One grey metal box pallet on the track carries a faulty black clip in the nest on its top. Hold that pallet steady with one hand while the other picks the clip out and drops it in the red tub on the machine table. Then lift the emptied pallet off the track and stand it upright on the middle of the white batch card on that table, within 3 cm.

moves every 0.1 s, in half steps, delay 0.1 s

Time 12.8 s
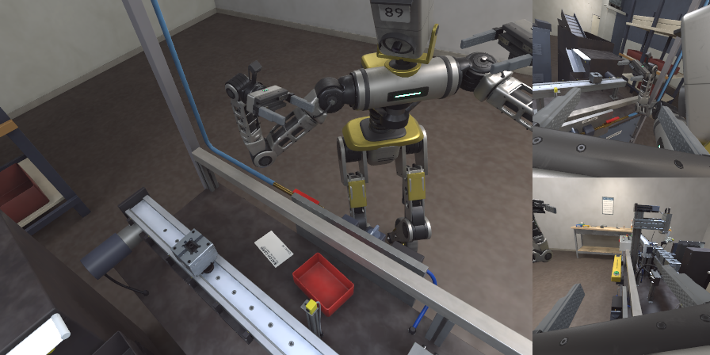C546 R500621420573507432437471428110e464689466 L601602425401510488487498599110e674664420

hold
R495502496500502500500 L497504497
R486504486503504499500 L495510491500502500500
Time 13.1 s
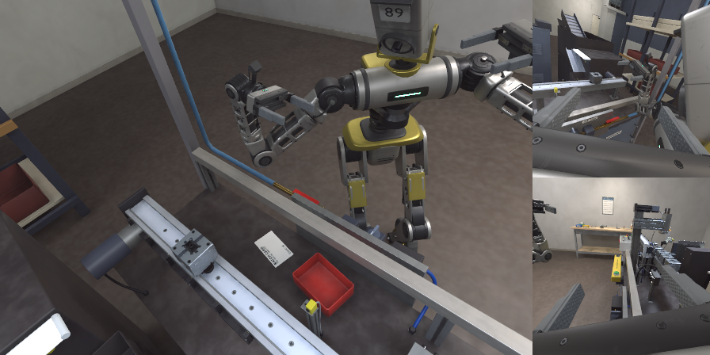C546 R499621419573507432436471429110e464689466 L600602425401510488487498599110e674665420

R475506472505510498500 L490522483500504500500
R461510458505516498500 L484532472500504500500
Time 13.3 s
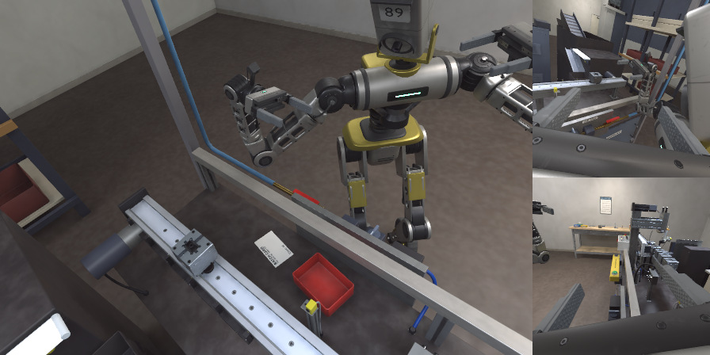C546 R497622417571508430434473430110e464689466 L599604423401510489489498599110e673667420

R447514446508520497500 L477544462500506500500
R433516431509524495500 L470554453500508500500
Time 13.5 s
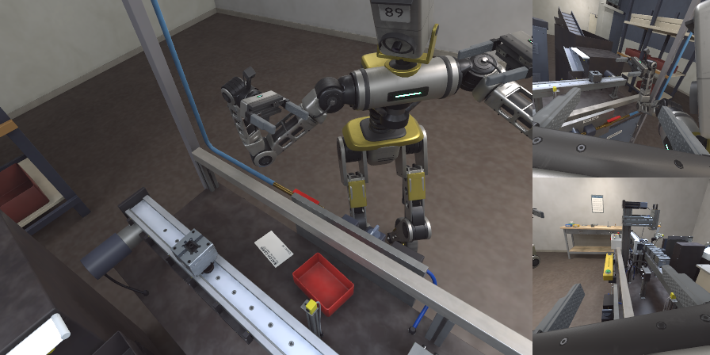C546 R491623411566509425428475435110e464689467 L597609419401510491491498600110e671673421

R425520424510528496500 L466564445500510500500
R422522422510532496500 L464570440497510501500
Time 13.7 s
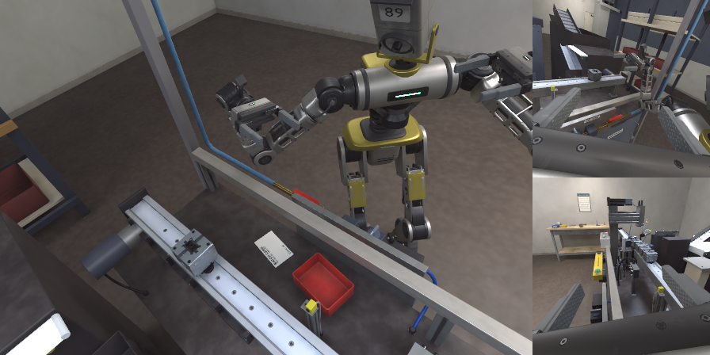C546 R481626400555512418420480443110e463688468 L592618412401510496496498600110e667679422

R424522428511534494500 L464570440497510501500
R431526437511534494500 L462570439500510500500e460548514
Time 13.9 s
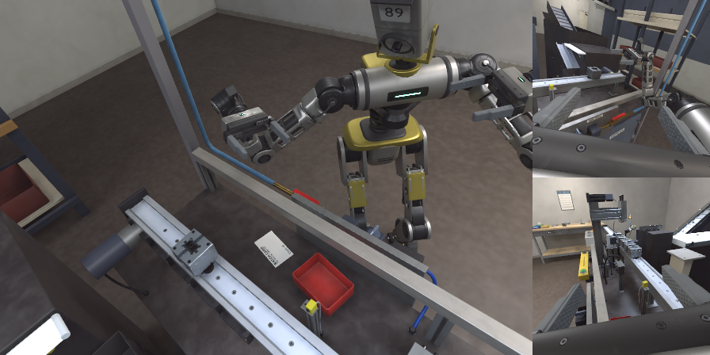C546 R475628394548513413415483450110e462686468 L589623407400509499499499600110e663686424

R437528448511534494500 L462570439500510500500
R444530458513534495500 L460570438500510500500
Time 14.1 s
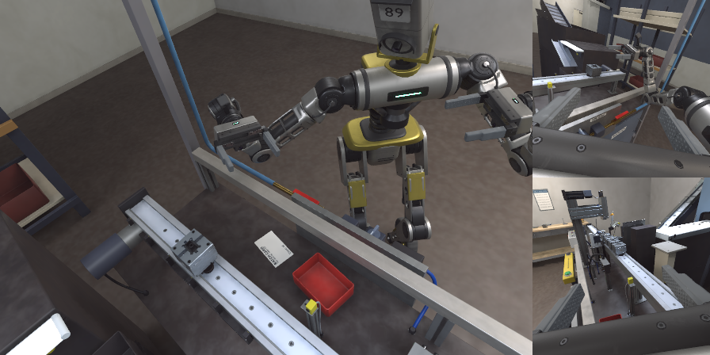C546 R468631388537516409409487461110e462686469 L585631400400509503503499600110e659690425

R452532470514536493500 L460568438500510500500
R459536479512536492500 L460568438498510499500
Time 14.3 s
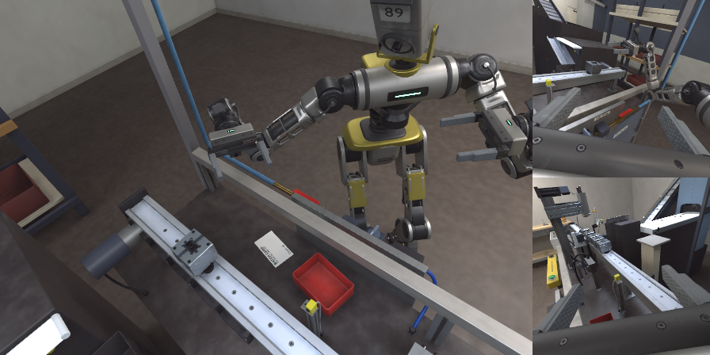C546 R463635384525521405404491473110e462686471 L581639393401509508508499600110e655693426

R462538482511536494500 L460568438498510499500
R462536482513536495500 L460568438500510500500
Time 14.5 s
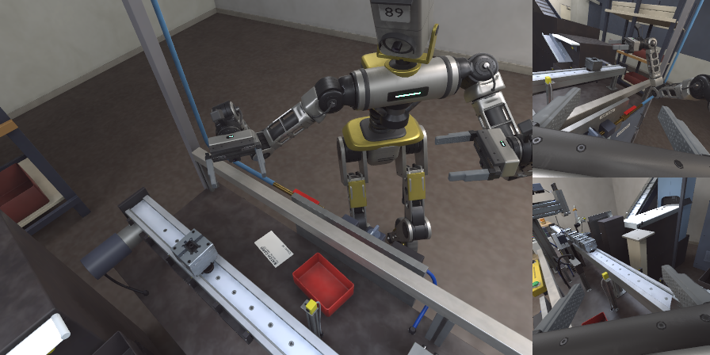C546 R457640382509526404401496489110e462687472 L575648384401509513513499599110e651694425

R461538484514536493500 L462566439500508500500
R462538487513534495500 L463562442498508499500
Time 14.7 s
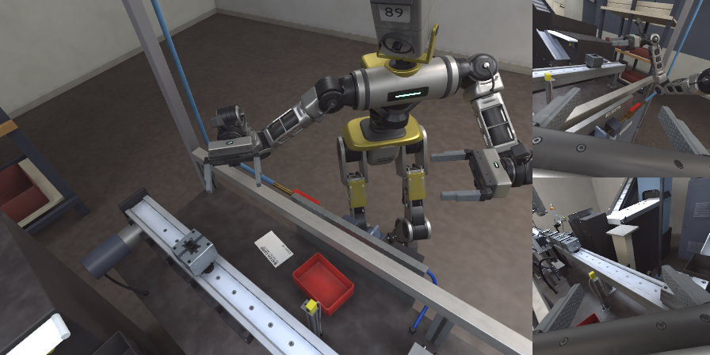C546 R454643381500529404400498499110e462686473 L572654379402509516516499599110e647693424

R462536487513534495500 L468552450498508499500
R462536487514536493500 L473542461500506500500
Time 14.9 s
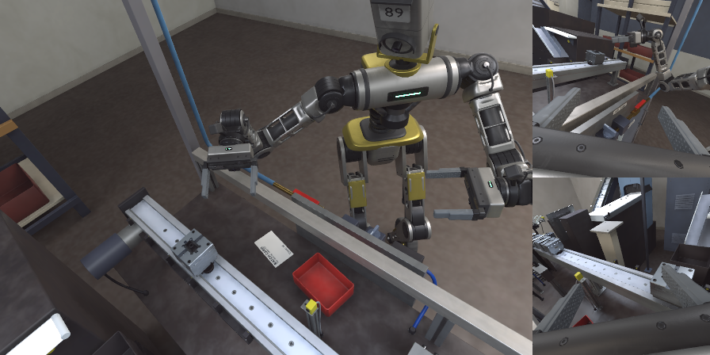C546 R450647379489534407401500512110e461686474 L568660374402509519519500598110e643691422

R462538487514536493500 L482532471500504500500
R462538487513534495500 L487522479
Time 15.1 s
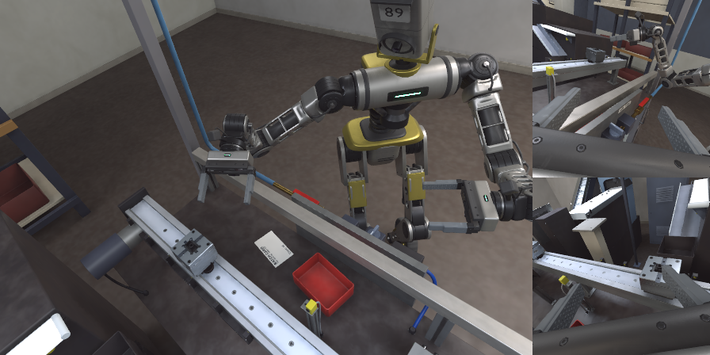C546 R446651377477539411403502526110e460684474 L566664370403508521521500598110e641690421

R463538489513534495500 L492512488
R463538489513536495500
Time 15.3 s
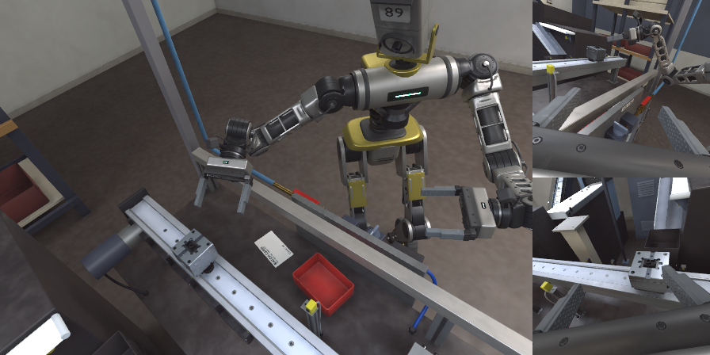C546 R441656376467544417408502538110e459682473 L565665369403509521521500598110e640689420

R465536490513534495500
R467534491514532493500 L502500501500500500500
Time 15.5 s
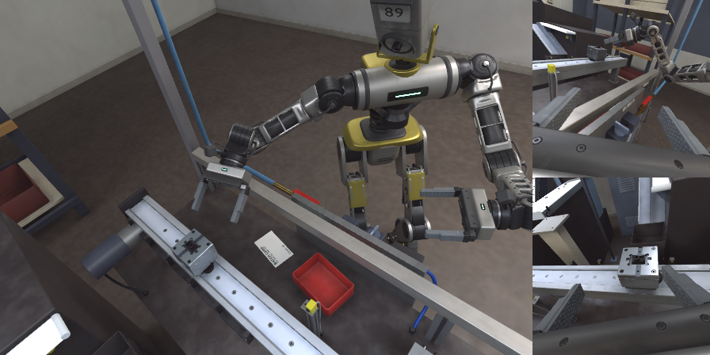C546 R438660375457549424413502550110e458679472 L565665369403509521521500598110e640689420

R471530492511530494500
R477526493509524495500 L501500498
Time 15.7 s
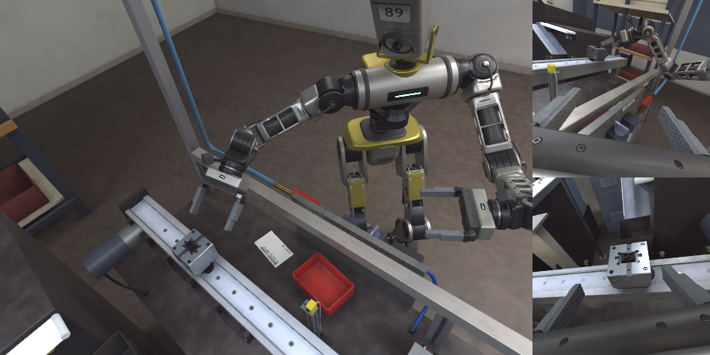C546 R434663374450554432420501560110e456675470 L565665369403509521521500598110e640689420

R483520495506518496500
R486512497504512500500
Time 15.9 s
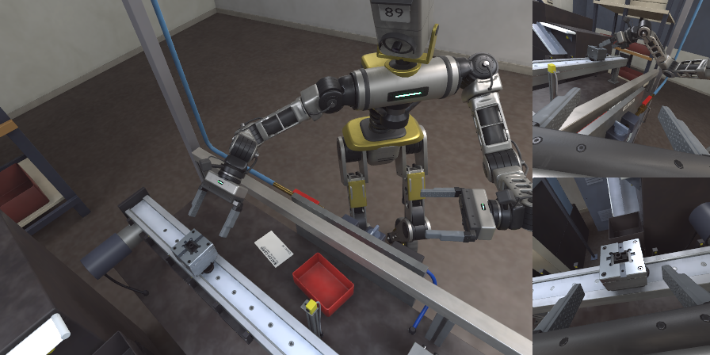C546 R432666373446556437425501566110e455672469 L565665369403509521521500598110e640689420

R494506500503506499500
R497502501
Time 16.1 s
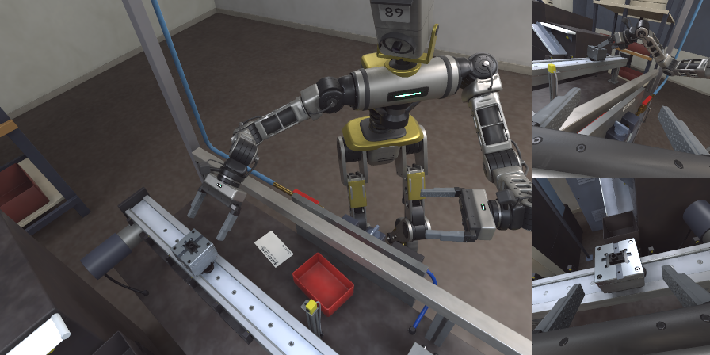C546 R431666373444557439427500568110e455671469 L565665369403509521521500598110e640689420

R500500500500500500500
hold
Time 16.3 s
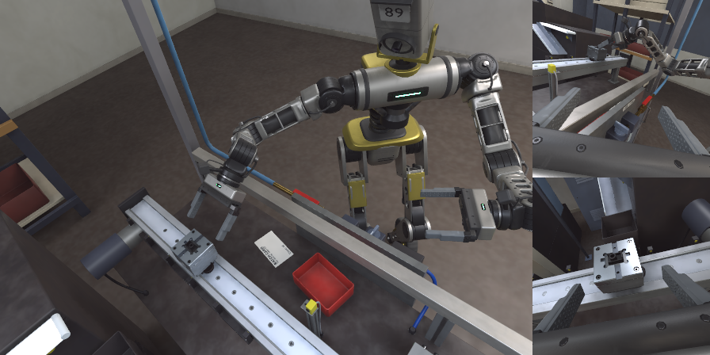C546 R431666373444557439427500568110e455671469 L565665369403509521521500598110e640689420

hold
hold
R498504495
